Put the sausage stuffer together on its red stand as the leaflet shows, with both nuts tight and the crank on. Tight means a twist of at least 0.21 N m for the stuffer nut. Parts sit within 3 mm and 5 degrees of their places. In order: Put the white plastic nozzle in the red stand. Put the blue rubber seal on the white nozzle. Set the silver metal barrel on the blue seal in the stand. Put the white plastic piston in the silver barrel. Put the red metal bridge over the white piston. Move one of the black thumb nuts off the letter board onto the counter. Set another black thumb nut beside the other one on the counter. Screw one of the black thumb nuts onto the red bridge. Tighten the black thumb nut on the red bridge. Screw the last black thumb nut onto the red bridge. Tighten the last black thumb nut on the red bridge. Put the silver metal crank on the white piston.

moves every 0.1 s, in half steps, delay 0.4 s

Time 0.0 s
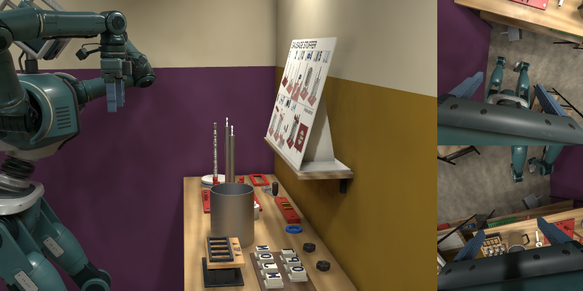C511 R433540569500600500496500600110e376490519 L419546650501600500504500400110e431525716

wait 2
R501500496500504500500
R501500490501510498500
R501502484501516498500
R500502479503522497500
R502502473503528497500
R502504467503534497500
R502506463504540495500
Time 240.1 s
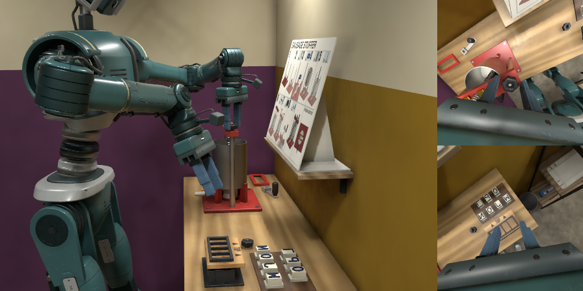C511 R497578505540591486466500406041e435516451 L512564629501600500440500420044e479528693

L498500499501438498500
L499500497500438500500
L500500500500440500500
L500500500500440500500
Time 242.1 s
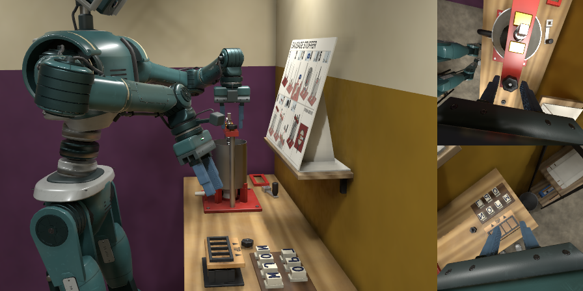C511 R497578505540591486466500406041e435516451 L512564628500600502599500513044e479532691

L500500500500440500500
L500500500500446500500
L500500500500470500500
L500500500500490500500
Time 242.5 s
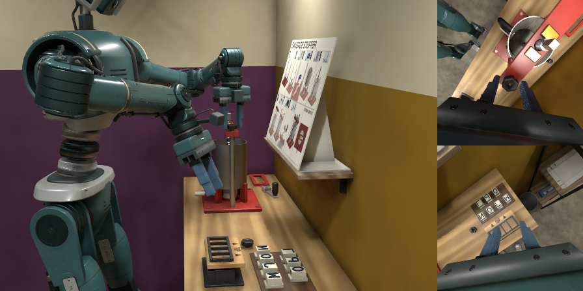C511 R497578505540591486466500406041e435516451 L512564628500600502583499556044e479532691

hold
hold
hold
hold
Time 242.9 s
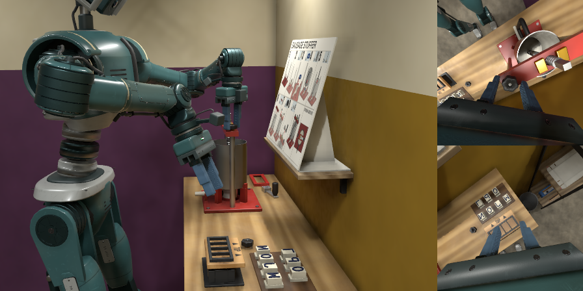C511 R497578505540591486466500406041e435516451 L512564628499600502562499578044e479533691

hold
L500500500500502500497
hold
L500500500500500500497
hold
L500500500500500500497
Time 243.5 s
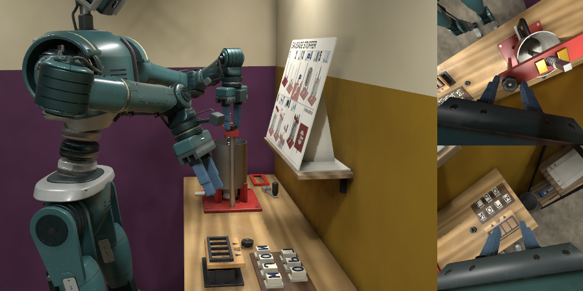C511 R497578505540591486466500406041e435516451 L512564628499600502562499578041e479533691

hold
L500500500500500500497
hold
L500500500500500500497
